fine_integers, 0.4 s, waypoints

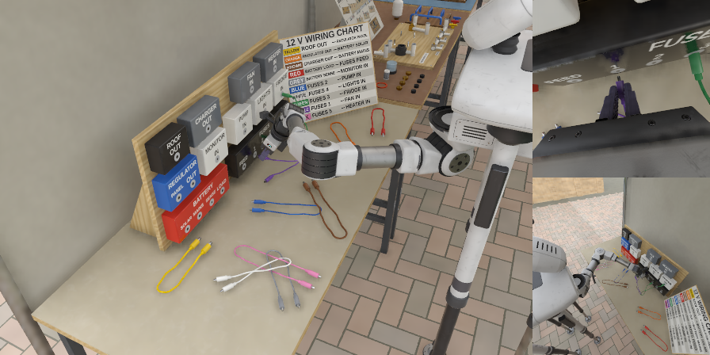R 846 -57 65, 51 1 -86, 0 -100 -1, 12. Base. Camera 145 1166 1051, 39 -69 -61, -88 -46 -4
84594,-5698,6549,-30238,-49,-8284,1218,0,0,0

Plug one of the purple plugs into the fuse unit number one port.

85137,-5706,6631,-30232,-96,-8285,40,-9,-30,1
